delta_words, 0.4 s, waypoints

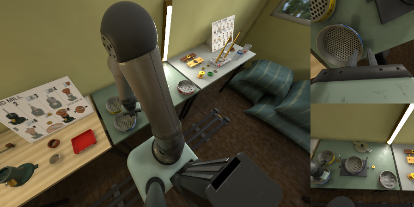R -146 650 319, 0 100 0, 97 0 25, 26. Camera 731, 0 84 54, 100 0 0

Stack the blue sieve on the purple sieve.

R right 1 down 47 away 2 tipaway 0
